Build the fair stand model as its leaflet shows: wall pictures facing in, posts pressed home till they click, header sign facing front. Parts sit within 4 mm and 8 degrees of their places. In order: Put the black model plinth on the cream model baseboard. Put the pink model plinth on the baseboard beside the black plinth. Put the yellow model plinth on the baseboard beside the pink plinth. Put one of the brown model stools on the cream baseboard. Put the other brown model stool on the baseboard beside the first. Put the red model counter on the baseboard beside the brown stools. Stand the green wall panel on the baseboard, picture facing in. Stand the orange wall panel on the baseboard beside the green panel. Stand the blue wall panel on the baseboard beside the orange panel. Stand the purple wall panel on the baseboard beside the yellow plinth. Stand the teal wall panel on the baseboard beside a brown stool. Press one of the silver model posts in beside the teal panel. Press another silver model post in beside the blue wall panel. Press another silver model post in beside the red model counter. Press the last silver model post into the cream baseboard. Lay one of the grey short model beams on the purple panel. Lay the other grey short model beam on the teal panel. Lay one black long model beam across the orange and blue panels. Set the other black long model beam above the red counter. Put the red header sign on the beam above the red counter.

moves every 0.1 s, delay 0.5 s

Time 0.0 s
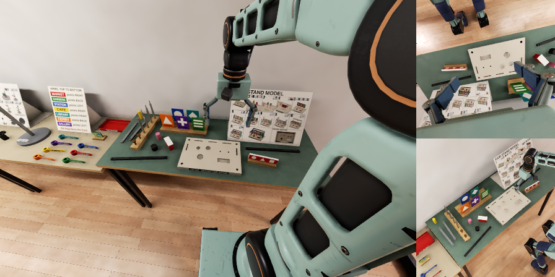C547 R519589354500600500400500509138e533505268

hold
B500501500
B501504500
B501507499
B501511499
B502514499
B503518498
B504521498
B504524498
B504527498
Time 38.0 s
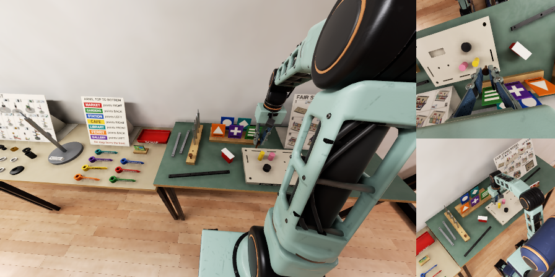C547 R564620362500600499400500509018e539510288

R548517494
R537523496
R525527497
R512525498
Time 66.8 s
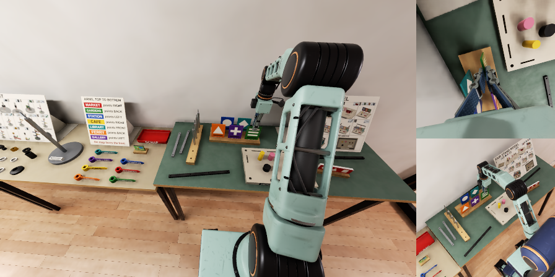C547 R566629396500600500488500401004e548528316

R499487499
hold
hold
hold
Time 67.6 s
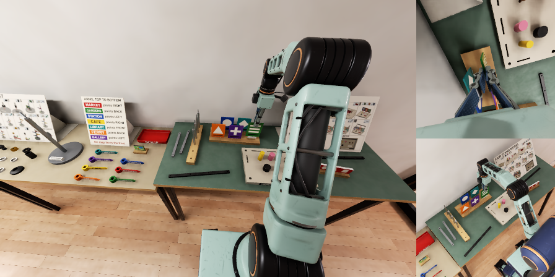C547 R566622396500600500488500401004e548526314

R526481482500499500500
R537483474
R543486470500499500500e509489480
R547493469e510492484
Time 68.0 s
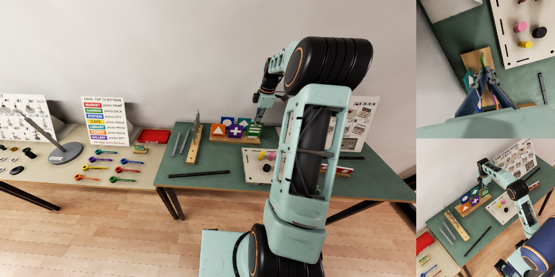C547 R567621395500600500488500401004e548525314

R547500471499499500500
R549508472
R546514474500499499500
R535518481500499499500
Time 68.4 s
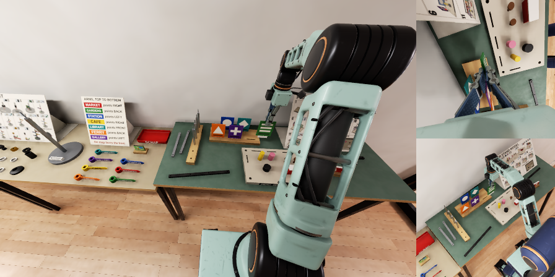C547 R579613386500600501489501401004e551521307

R525520488
R514519495
R505515499
R500509501
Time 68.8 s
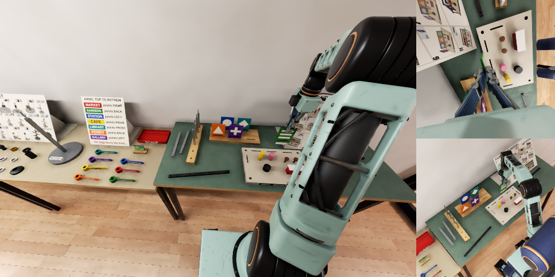C547 R600614373500600501490501401004e556519301

R500503500500499500500
R500500500
hold
hold
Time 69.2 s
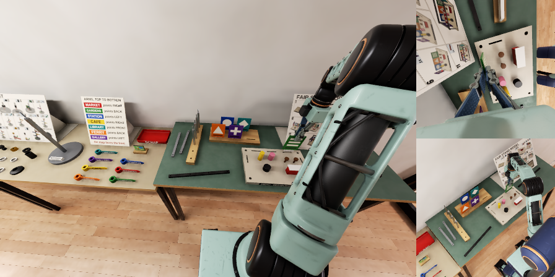C547 R609622369500600500490500400004e562520301

R500500501
R500500502
R500502501
R500504500
R501505500
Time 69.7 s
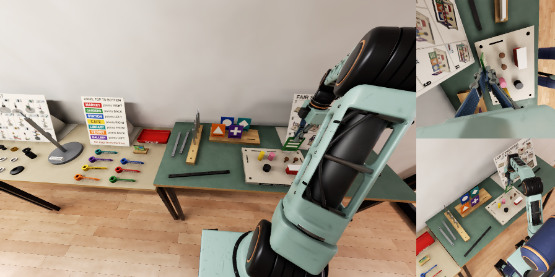C547 R609624369500600501491501400004e562521302

R501504501
R501503501
R500501500
hold
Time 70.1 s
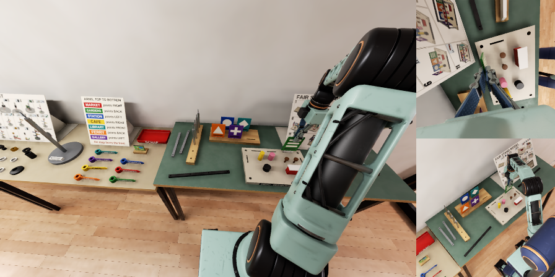C547 R609624369500600500491501400004e562521302

hold
R500506501
R501510501
R501508501
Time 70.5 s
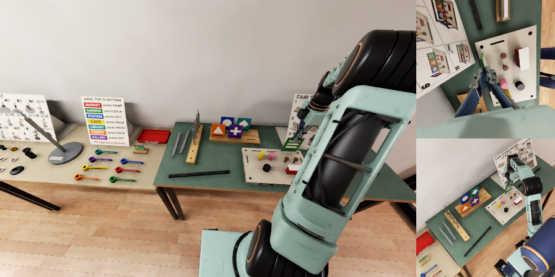C547 R609626369500600500491500400004e563522303

R500502501501500500514
hold
R500500500
hold
hold
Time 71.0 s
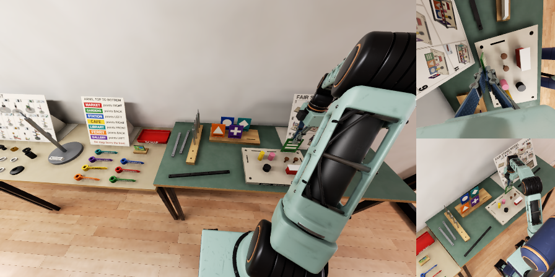C547 R609628370500600500491500400004e563523304

hold
R500491500
R500482501
R499474501
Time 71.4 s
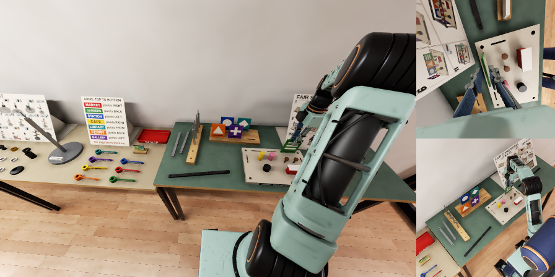C547 R609629370500600501491501400020e564523304

R495472501499500500505
R483474505
R469480509
R456484514500501500500
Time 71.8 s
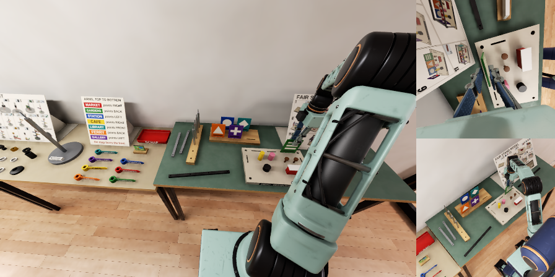C547 R609627370500600501491501400020e563522303

R448485516
R443489517
R441492518
R441495521500501500500
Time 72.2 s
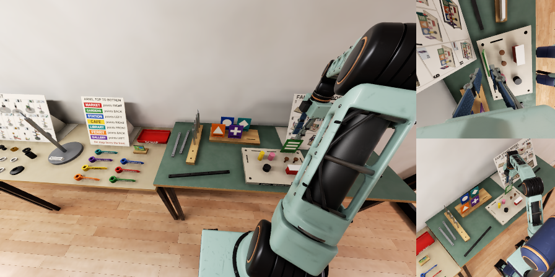C547 R606616371501600501491501400025e560520301

R443496523
R443500522500501501500
R442503521500501501500
R441506519
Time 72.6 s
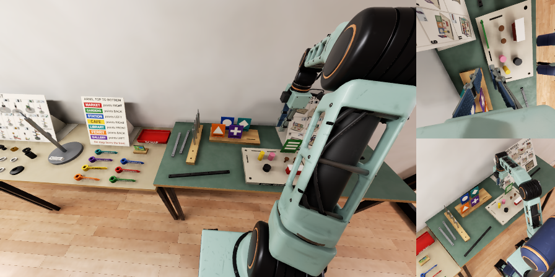C547 R585610378501600501490501400025e552516299

R439506519500501500500
R442507518e477511517
R445508518e477513517
R452511515
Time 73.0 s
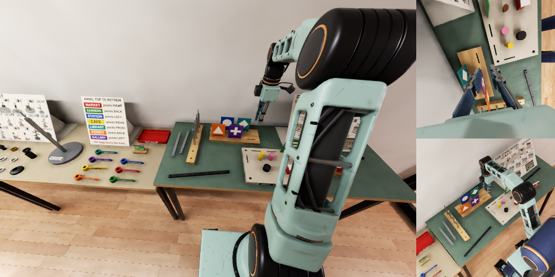C547 R560608387501600501489501401025e544517303

R463514512500501501500
R476515508
R487515504
R495508502
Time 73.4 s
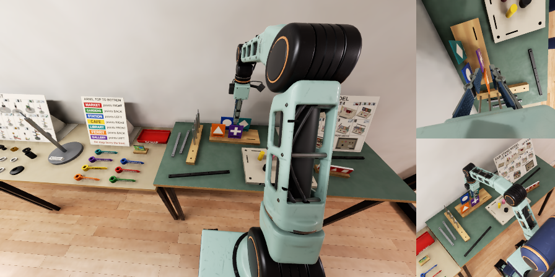C547 R534610396502600500487500401025e535522310

R499503500
R500500500
hold
R500501500
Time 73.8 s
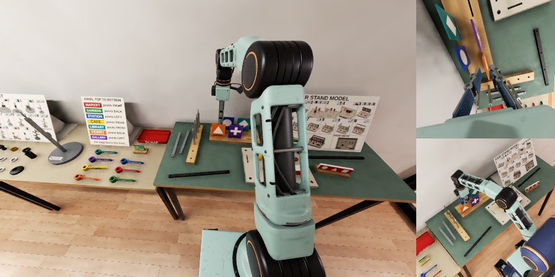C547 R517616402501600499487500401025e529527317

R501511500
R501521500
R501524499
R500519499
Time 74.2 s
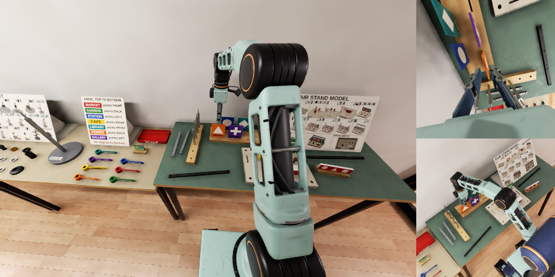C547 R516618402501600500487500401025e528528318

R500511499
hold
hold
R500499500501500500475
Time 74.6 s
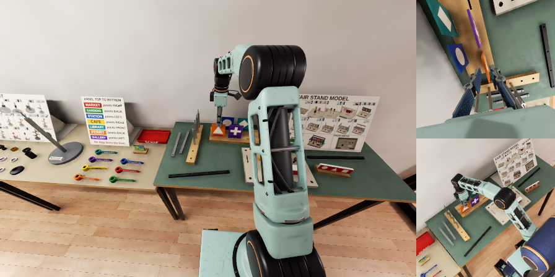C547 R516624402501600500487500401025e528529319

R500500500
hold
hold
hold
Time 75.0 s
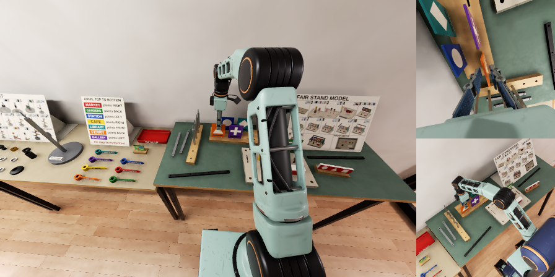C547 R516628402501600500487500401025e528530320

hold
R500499500
R500495501
R499489501
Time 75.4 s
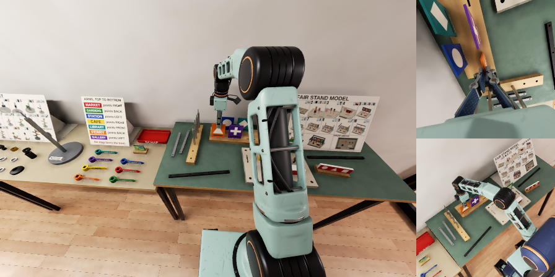C547 R516628402501600501487501401005e528529319

R500486501
R500486501
R501491500
hold
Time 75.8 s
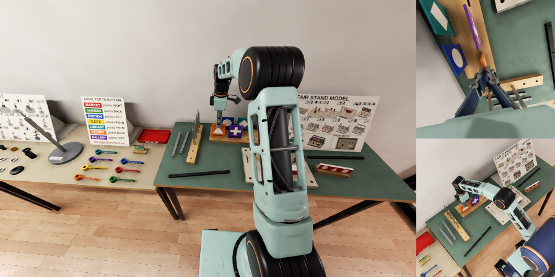C547 R516628402501600501487501401004e528529319

R500500500
hold
R500498499
R502492496
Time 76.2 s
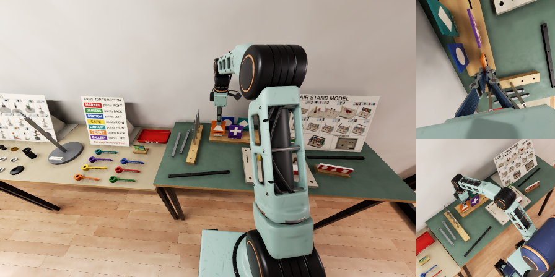C547 R516622402501600501487501401004e528529318

R505486491
R513483481
R521482473
R533483468
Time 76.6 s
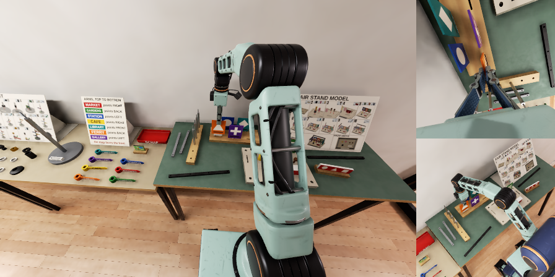C547 R516622402501600501487501401004e528528318

R544485467
R553488471499499500500
R557491476498498500500
R559496482
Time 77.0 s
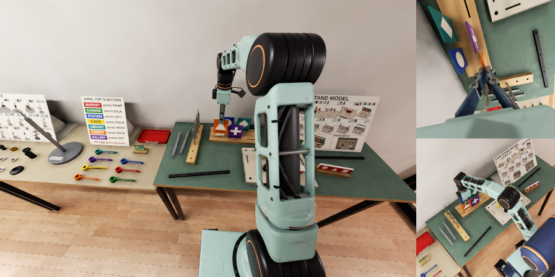C547 R520616396501600501487501401004e530524313

R560499486499499499500
R560503489500499499500
R559507490500498500500
R556512489
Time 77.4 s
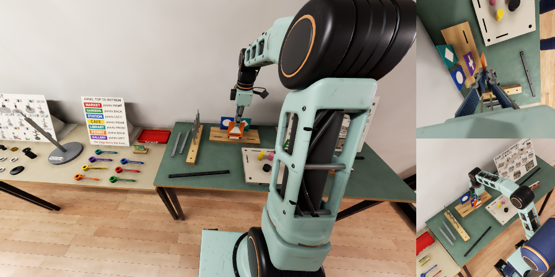C547 R540610383500600502488502401004e536515299

R552515488
R541517489
R529519492
R515519497
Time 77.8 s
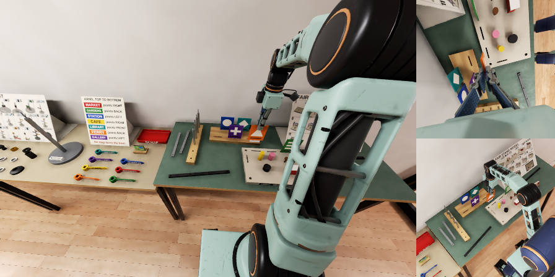C547 R566611376500600501490501401004e544513295

R505517499
R500510500
Re496500502
hold
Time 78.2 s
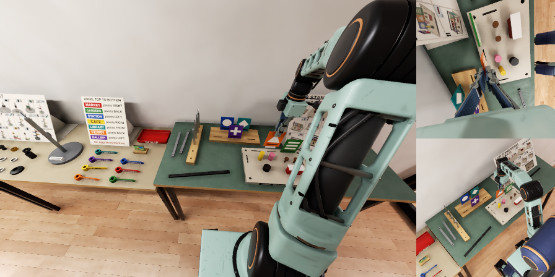C547 R586617371499600500491500400004e551515297

hold
R501501502
R501502503
R501503502
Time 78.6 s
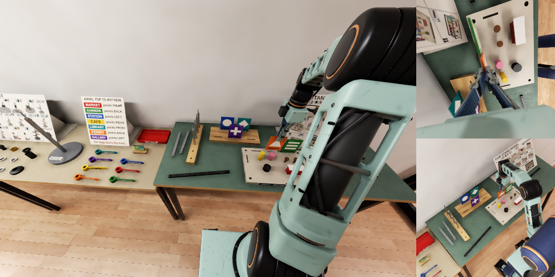C547 R588623371500600500491500400004e554517299

R500504500
R500505500
R500505500
R500505500500499500500
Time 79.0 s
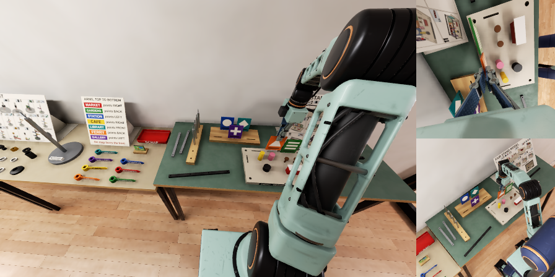C547 R588623371500600500491500400004e553517300

hold
hold
R500501501500500500500
R500498501
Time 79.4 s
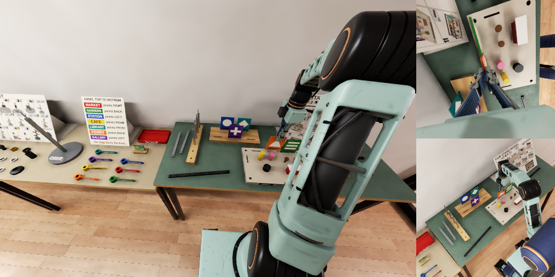C547 R589624372500600500491500400004e553517301

R500498500
R500498498
R500501499
R501503500
R501505500
R501505499
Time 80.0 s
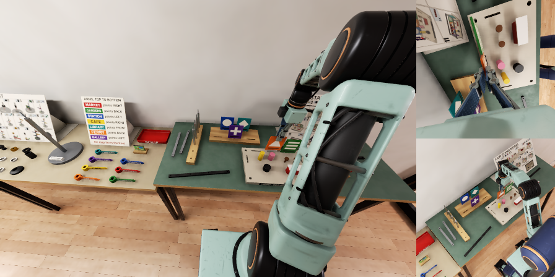C547 R588624372500600500491500400004e553517300

R501506499
hold
hold
R501502500
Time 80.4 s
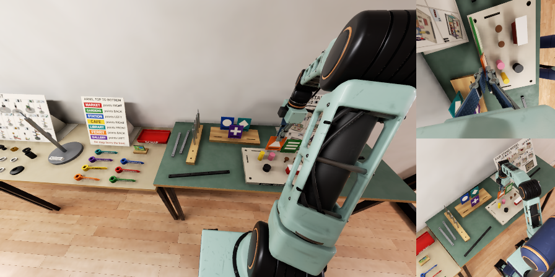C547 R589624371500600501491501400004e553517300

R501498500
R501498499
hold
R500501500
R500503501
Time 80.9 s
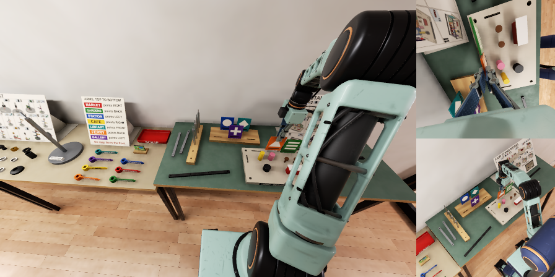C547 R589624372500600501491501400004e553517300

R499505500
R499506500
hold
R500506500
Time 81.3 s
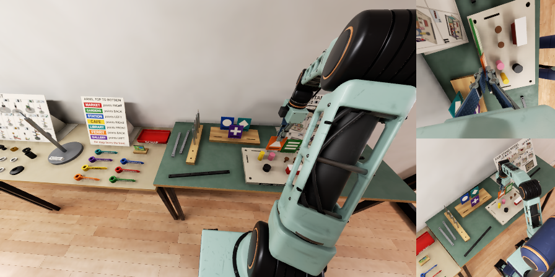C547 R589624371500600501491501400004e553517300

hold
hold
R500502500
R500499500
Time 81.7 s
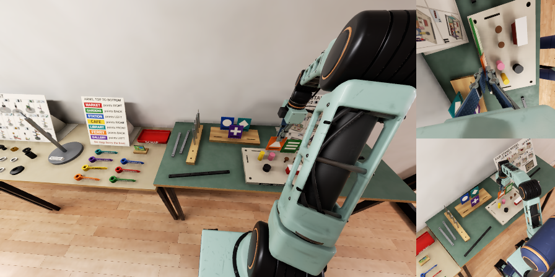C547 R589624371501600501491501400004e553517300

R499498500
hold
R500500501
R501502501
R501505500
R500506500
